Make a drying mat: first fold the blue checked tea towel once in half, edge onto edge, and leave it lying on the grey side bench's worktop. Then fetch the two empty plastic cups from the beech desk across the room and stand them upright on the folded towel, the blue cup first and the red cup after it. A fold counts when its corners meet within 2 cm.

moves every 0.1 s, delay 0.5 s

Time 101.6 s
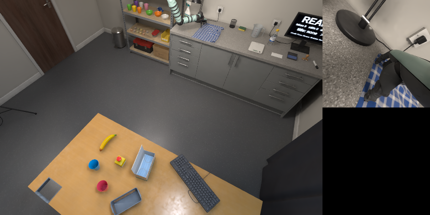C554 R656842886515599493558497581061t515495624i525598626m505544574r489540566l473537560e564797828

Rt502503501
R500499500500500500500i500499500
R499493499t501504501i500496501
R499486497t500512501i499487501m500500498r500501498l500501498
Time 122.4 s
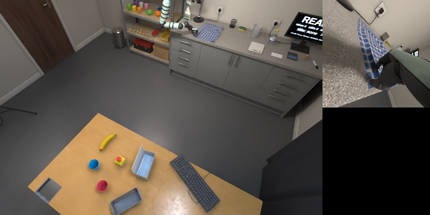C554 R621840818531594488588476541009t515530624i522563625m505544574r489540566l473538559e504803822

R502502496504512501500
R502502496503511501500t499497500i500502500
R504502497502509501500
R504502498501508502500t499495500i500503500
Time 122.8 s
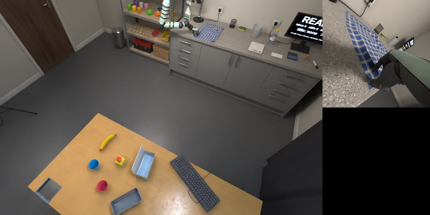C554 R623840817525596489595478523009t516529625i522563625m505544574r489540566l473538559e503803818

R504502498501507502500
R504503498501506502500t500494500i500503500
R503503498500505502500
R504502497500505501500t500494501i500504501
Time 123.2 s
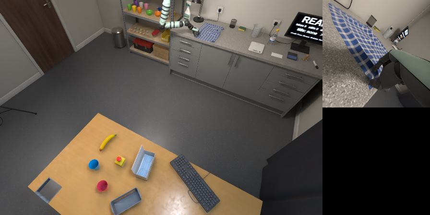C554 R624840816522597491598479505010t516528624i522564625m505544574r489540566l473538559e504803814

R503502497501505501500i500504501
R503503498501505502500t500494500i500504500
R504503498501504502500i500502500
R504503498501504501500t500495500i500502500
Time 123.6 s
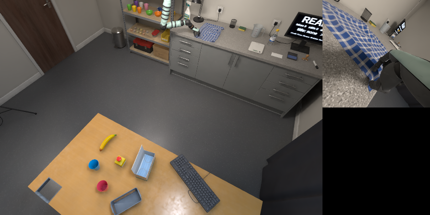C554 R626840815518598491598481495015t515525624i522567625m505544574r489540566l473538559e509804812

R503503498500504501500t501496501i500502500
R502503498500504501500t501495501i500504500
R502502498501504501500
R502503498501504500500t501497500i500504500
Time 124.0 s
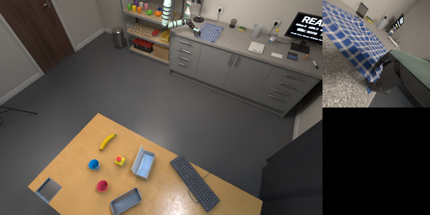C554 R627840814515598491598484487022t515520624i523571626m505544574r489540566l473538559e513805812

R502503498501503500500t501497500
R501502499i500502500
R501502499500501500500
R500502500t501501500i500501500
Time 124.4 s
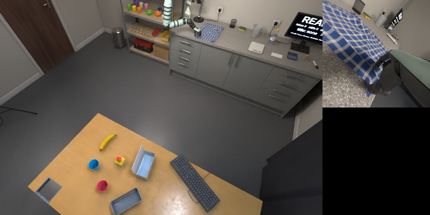C554 R629840813513599491597486482030t515514625i523574626m505544574r489540566l473538559e517805812

Rt500502500
Rt500504500i500496500
R500496500t500510499i499490498m500500497r500501498l500500498
R500490500t501516498i499485497r500500497
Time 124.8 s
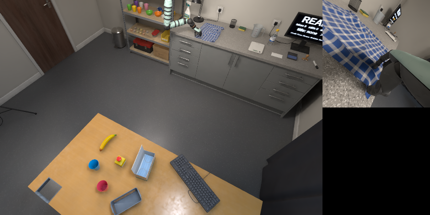C554 R630840813511599493597487477035t515511625i523578626m505544574r489540566l473538559e520806813

R502483500500501500500t499500500i501505500m500500501r500500501l500500501
R503484499t500494501m500500502r500500502
hold
Rt500497500
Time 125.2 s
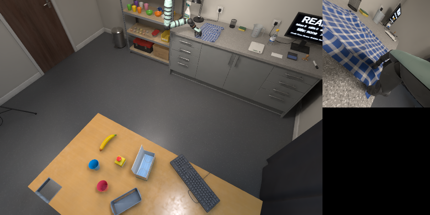C554 R629840812511599492596488477033t515512624i523576626m505544574r489540566l473538559e520806813

R500500500
R505498499501501501500
R511497496502503502500
R518496493503505503500
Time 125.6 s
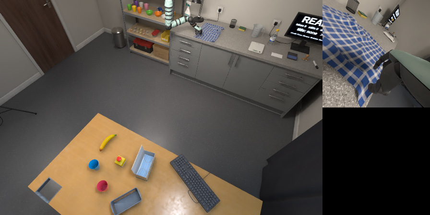C554 R630834812511599492596487476030t515516624i523577625m505544574r489540566l473538560e524806814

R522495492504507504500
R521495492504507504500
R516496494503505503500
R509498496
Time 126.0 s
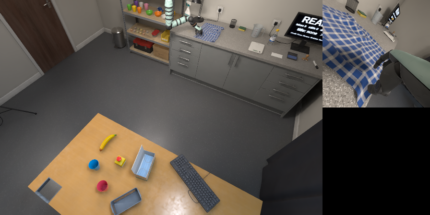C554 R631834812510599493596489475032t515514624i523579625m505544574r489540566l473538560e526806815

hold
hold
R493500501503502500500t500501500
R486501502506505499500t500505500i500496500
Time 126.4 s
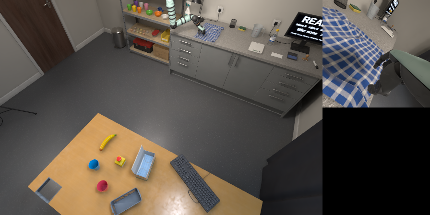C554 R640832809504600498594495465032t515514624i523579625m505544574r489540566l473538560e542805819

R478502502509508498500t501518498i499484498m500500498r500500498l500500498
R472503503512509498500t500502500i500498500m500500501r500499500l500500499
R470503504513509498500t500499500i500500501m500500501r500500501l500499500
R472505503512509498500t499495501r500500501l500500501
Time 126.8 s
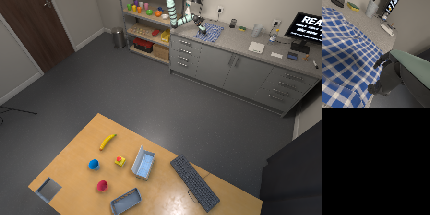C554 R641831808503600499593497464032t515514624i523579625m505544574r489540566l473538560e546804819

R481509502508506499500
R490513501504503500500i500499500
R496514502
R497515502
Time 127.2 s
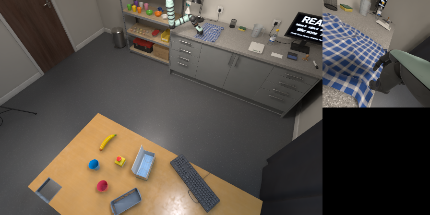C554 R631832810507599514588501453019t515523624i523571625m505544574r489540566l473538559e538805817

R498512502
hold
hold
hold
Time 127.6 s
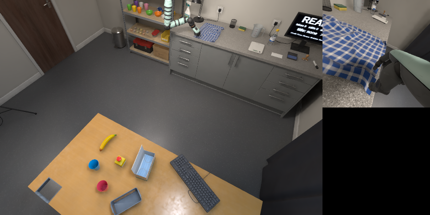C554 R624837811509597523584505446023t515520625i523573626m505544574r489540566l473538560e521806814

hold
R501500500t500501500i500498500
Rt501506499i500494499m500500499r500500499l500500499
R501500499t500502500i500498500m500500499r500500499l500499500
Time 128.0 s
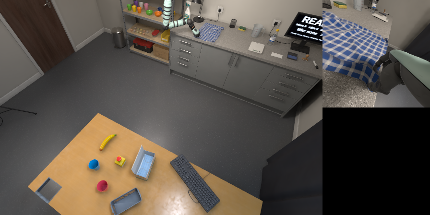C554 R623841812509597523584505446023t515520625i523572626m505544574r489540566l473538560e516805813

R501500499t500504500i500496500m500499500r500500501l500500501
R502500499t500503500i500496500m500500501r500500501l500500501
Rt500504500i499495500
R501501499t500504500i500495500
R501501499t500504500i500495500
R502500499t500504500i500495500
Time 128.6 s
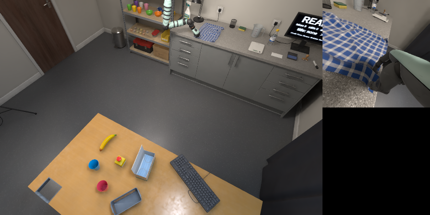C554 R624841812510597523584505446018t515524624i522568625m505544574r489540566l473537559e516805813

Rt500504500i500495500
R501500499t500504500i500495500
R501500499t500504500i500494500
Rt500504500i500494500
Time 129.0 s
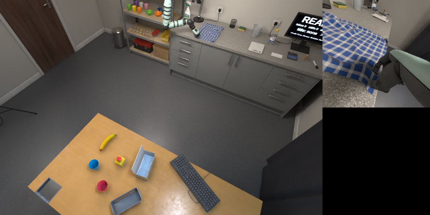C554 R624841811510597524584505446011t515527624i522564626m505544575r489540567l473537560e516805814

R501500500t500504500i500494499
Rt500504500i500494499
Rt500505500i500495499
Rt500505500i500495499
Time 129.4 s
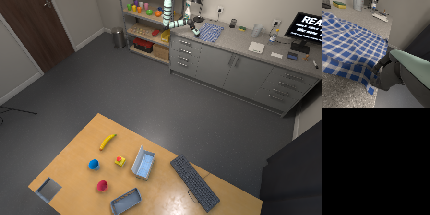C554 R625841811509597524584505446004t515532624i521558626m505544575r489540567l473537560e517805814

Rt500507499
Rt500505499i500498499
Rt500508497i499492497m500500499r500500499l500500499
Rt501513496i499487495m500500497r500500497l500500497
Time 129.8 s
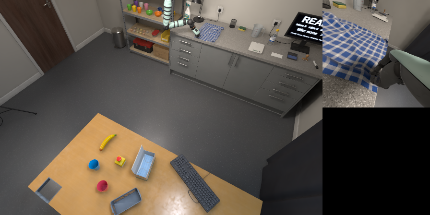C554 R625841811509597524584505446000t515536625i521551626m505544575r489540567l473537560e517805814

Rt502516494i499484493
Rm500500497r500500497l500500497
Rm500500497r500500497l500500498
Rm500500497r500500497l500500498
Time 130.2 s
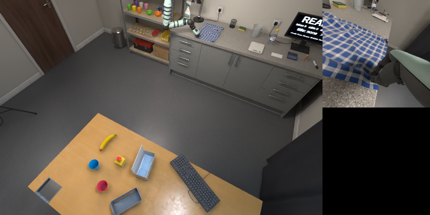C554 R625841811510597524584505446000t515538625i521552626m505544575r489540567l473537560e517805814

Rm500500497r500500497l500500498
Rm500500497r500500497l500500498
Rm500500497l500501498
Rm500500497r500501497l500501498
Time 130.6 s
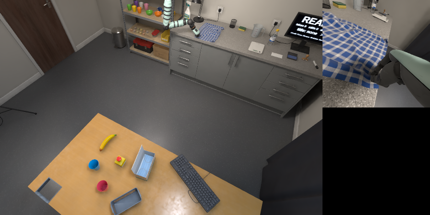C554 R625841811510597524584505446000t515538625i521551626m505544572r489540563l473537557e517805814

R504500499m500500497l500501498
R508500497
R511499497m500501498r500501499l500501499
R512499497r500502499
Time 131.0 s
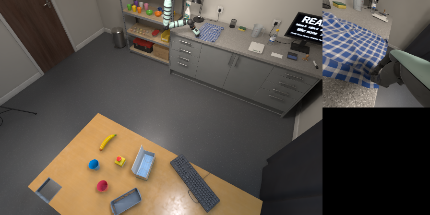C554 R625841811510597524584505446000t515538625i521552626m505544568r489540559l473538554e517805814

R512499497l500501499
R511499497l500501499
R507500498
hold
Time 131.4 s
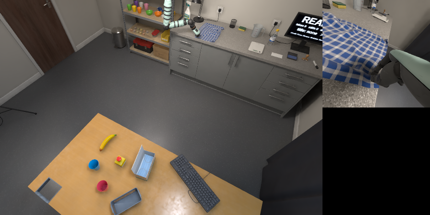C554 R627841810510597524584505446000t515538625i521552626m505544564r488541557l473539552e519806814

hold
hold
Rt502515495
hold
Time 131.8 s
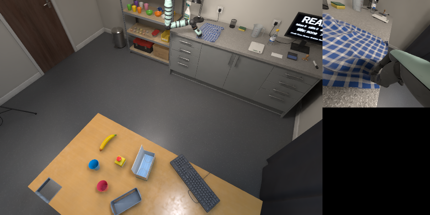C554 R632840809509597524584505446000t515538625i521552626m505545563r488543556l472540551e524806815

hold
hold
hold
R501493501
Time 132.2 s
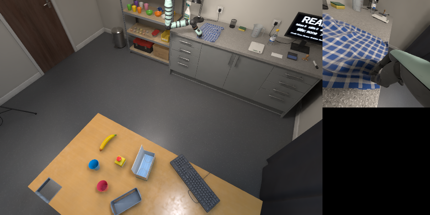C554 R633840809509597524584505446000t514539625i521551626m505545563r488543556l472540551e524806815

R501487501
R502485501
R501487501
R501492502
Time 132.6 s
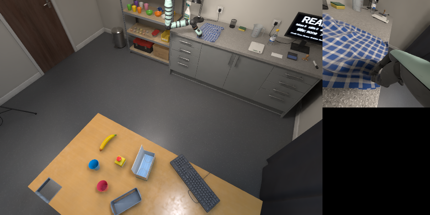C554 R633840809510597524584505446000t514539624i521551626m505545563r488543556l472540551e524806815

hold
hold
hold
R500500499
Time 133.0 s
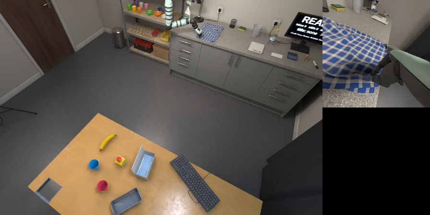C554 R633836809510597524584505446000t513539624i521551626m505545563r488543556l472540551e527806815

hold
hold
hold
hold
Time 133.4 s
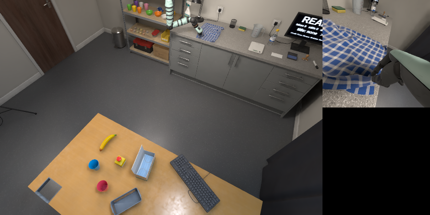C554 R633834809510597524584505446000t513540624i521551626m505545563r488543556l472540551e530806815

R494499504
R488499508
R487500509
R490502507
R497504503
R503507499
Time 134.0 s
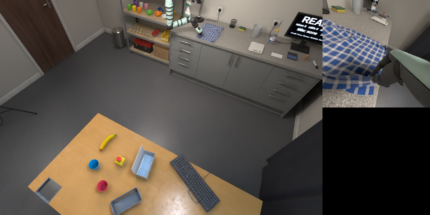C554 R633834809510597523584505446000t513540624i521551626m505545563r488543556l472540551e530806815

R507507496
R508505496
R509504496
R509504496
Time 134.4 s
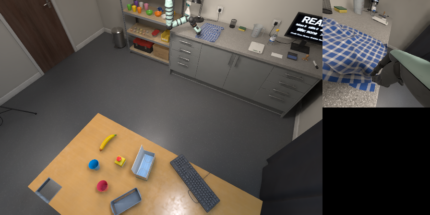C554 R628834813510597523584505446000t513540624i521551626m505545563r488543556l472540551e528806815

R508504496
R507504497
R504503498
hold
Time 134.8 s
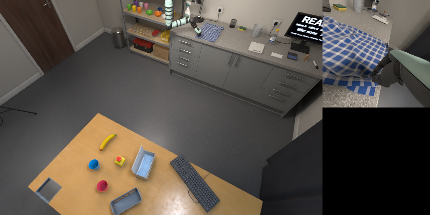C554 R631837811509597523584505446000t512540624i521551626m505545563r488543556l472540551e526806815

hold
hold
Rt504512496i499487495m500500501r500500501l500500501
R499500501t503507498i499493497m500499505r500498504l500499504
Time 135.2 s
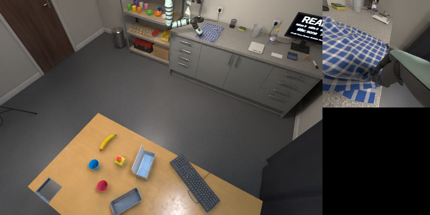C554 R634839810509597523584505446000t512540624i521551626m505545563r488543556l472540551e527806815

R498500501t503498500i500503500m500498508r500498508
R498500501t503500500i500502500m500500506r500500507l501498506
R498499501t503496500i500505499m500500506r500499506l500498506
Rt502498500i500503499m500500504l500499504
R500498501t501495500i501506499l500500502
R500496500t500498500i500503500
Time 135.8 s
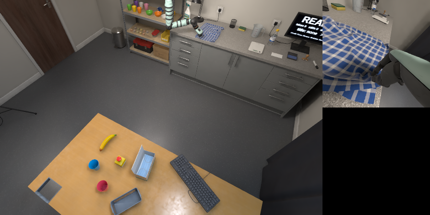C554 R634839810510597524584505446000t512540624i521551626m505544565r488542557l472540552e527806815

R500493500t499495500i500505501
R500490499i500503501
R501487499t500494500i501505500
R501485499t500492500i501507500
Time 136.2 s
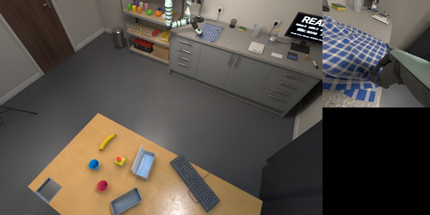C554 R634838810510597523584505446000t515537624i521555625m505543573r489540565l473538559e527806815

R500486500t500499500i500501500
R501487501500500500500t500498500i500502500
R501492501t500496500i500504500
Rt500492500i501509500
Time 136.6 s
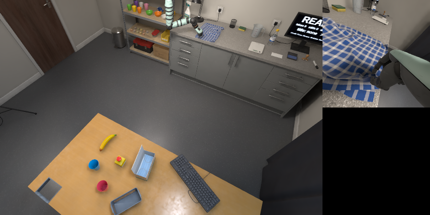C554 R634835810510597524584505446005t515532624i522561625m505543574r489540566l473538559e529806815

R499501499t500492500i501508500
hold
hold
R500501498500500499500
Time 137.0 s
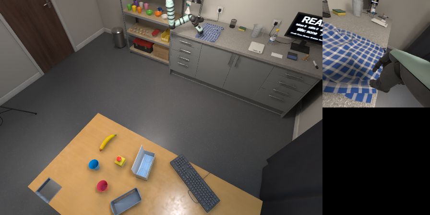C554 R634829810510597524584504446011t515528624i522565625m505543574r489540566l473538559e539805817

R500502498t500498500i500502500
R498502499
hold
hold
